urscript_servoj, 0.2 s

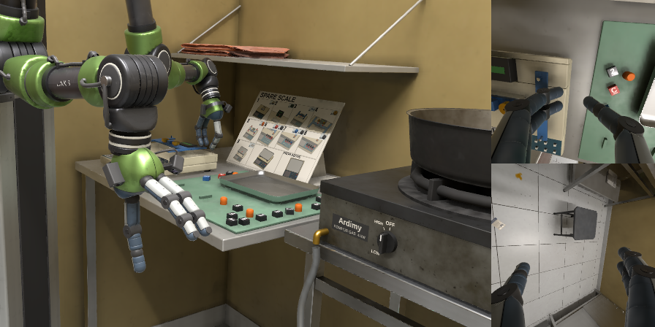R joints 35 -22 118 0 -100 0, 336 -397 148, 48 -34 -81, 66 -47 59, 126, tips 0 -75 146, 12 74 147, -12 74 147. L joints 75 10 81 29 -105 66, 230 623 109, -9 9 -99, 71 -69 -13, 29, tips 0 24 145, 12 -23 147, -12 -22 146. Torso joints 843. Base. Camera 498 -1076 423, -8 97 -21, 99 9 5
servoj([0.6078, -0.3885, 2.0581, 0.0023, -1.7427, 0.0070]) # right
rq_move(0) # right
set_thumb([0.000, -0.075, 0.146]) # right
set_index([0.012, 0.074, 0.147]) # right
set_middle([-0.012, 0.074, 0.147]) # right
servoj([1.3004, 0.1748, 1.4102, 0.5128, -1.8381, 1.1450]) # left
rq_move(196) # left
set_thumb([0.000, 0.024, 0.145]) # left
set_index([0.012, -0.023, 0.147]) # left
set_middle([-0.012, -0.022, 0.146]) # left
set_torso([0.843])
set_base([0.000, 0.000, 0.0000])

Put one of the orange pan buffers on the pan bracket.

servoj([1.1669, 0.1883, 1.3582, 0.3638, -1.9318, 0.7786]) # left
set_base([0.000, 0.000, -0.0002])
